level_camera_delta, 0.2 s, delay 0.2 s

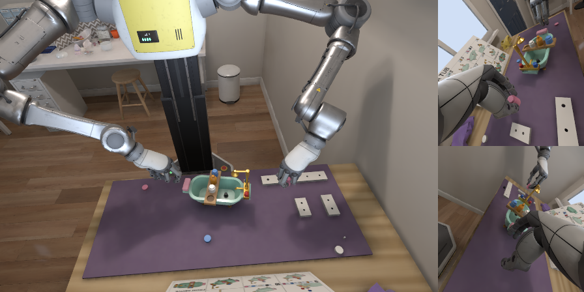R -229 659 488, 0 100 1, 99 0 -14, 57, tips 13 14 134, 26 87 136, 7 87 135, -11 44 71. L 196 629 442, -1 100 -2, 77 2 64, 17, tips 16 -33 134, 25 -65 135, 7 -66 136, -11 -45 61. Base. Camera 780, -4 72 69, 100 5 0

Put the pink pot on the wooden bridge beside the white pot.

R500500500t500500500i500500500r500500499 L428426490501509500485t500487496i499505498m500507497r500500500 B500500500
